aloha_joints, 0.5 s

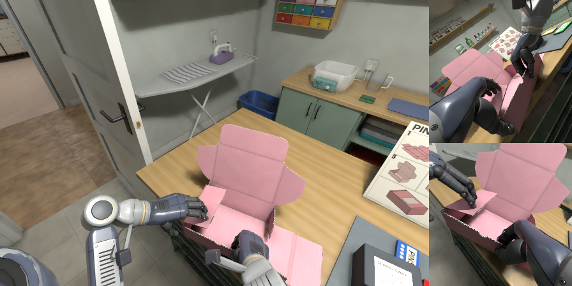R joints -14 -6 -34 121 -25 -78 57, 344 23 903, 7 31 -95, 99 -11 3, 0, tips 15 40 124, 22 52 124, 4 52 125, -12 51 121, -27 49 109. L joints 90 -5 -58 118 59 -101 -68, 375 159 943, 23 -33 -91, -51 76 -41, 83, tips 15 2 124, 21 -96 126, 4 -96 125, -13 -96 122, -28 -97 106. Torso joints 618. Base. Head 14 40. Camera 113 21 1489, 74 18 -65, 24 -97 0
[1.563, -0.079, -1.011, 2.054, 1.027, -1.769, -1.184, 0.86, 0.015, 0.002, 0.124, 0.021, -0.096, 0.126, 0.004, -0.096, 0.125, -0.013, -0.096, 0.122, -0.028, -0.097, 0.106, -0.252, -0.107, -0.597, 2.110, -0.434, -1.368, 0.987, 0.00, 0.015, 0.040, 0.124, 0.022, 0.052, 0.124, 0.004, 0.052, 0.125, -0.012, 0.051, 0.121, -0.027, 0.049, 0.109, 0.618, 0.000, 0.000, 0.000, 0.244, 0.702]

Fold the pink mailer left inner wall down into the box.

[1.471, -0.336, -0.895, 2.156, 0.796, -1.648, -1.217, 0.86, 0.015, 0.002, 0.124, 0.022, -0.095, 0.125, 0.004, -0.096, 0.125, -0.013, -0.097, 0.122, -0.028, -0.097, 0.106, -0.251, -0.111, -0.596, 2.096, -0.435, -1.363, 0.995, 0.00, 0.017, 0.072, 0.107, 0.019, 0.035, 0.115, 0.005, 0.043, 0.121, -0.011, 0.046, 0.119, -0.026, 0.047, 0.108, 0.618, 0.000, 0.000, 0.000, 0.244, 0.702]
